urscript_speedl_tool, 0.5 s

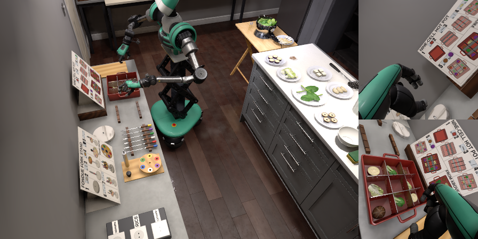R -438 1247 1778, -3 100 8, -58 5 -81, 35, tips 15 13 110, 15 81 111, 6 44 74, -10 39 64, -22 40 58. L -379 1202 1337, -60 74 -29, 78 63 -1, 31, tips 15 -24 124, 23 -70 125, 6 -70 125, -10 -40 66, -22 -38 59. Base. Camera 1435, 0 74 67, 100 0 0

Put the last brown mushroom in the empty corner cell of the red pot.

speedl(in_tool([-0.113, 0.001, -0.100, -0.39, -0.13, 0.02]), a=5) # right
rq_move(156) # right
set_thumb([0.000, -0.001, 0.003]) # right
set_index([0.000, 0.002, 0.004]) # right
set_middle([0.000, 0.000, 0.002]) # right
set_ring([0.000, 0.001, 0.002]) # right
set_little([0.002, -0.002, 0.002]) # right
speedl(in_tool([0.000, 0.000, 0.000, 0.00, 0.00, 0.00]), a=5) # left
rq_move(172) # left
set_thumb([0.000, 0.000, 0.000]) # left
set_index([0.000, 0.000, 0.000]) # left
set_middle([0.000, 0.000, 0.000]) # left
set_ring([0.000, 0.000, 0.000]) # left
set_little([0.000, 0.000, 0.000]) # left
set_base([0.000, 0.000, 0.000])
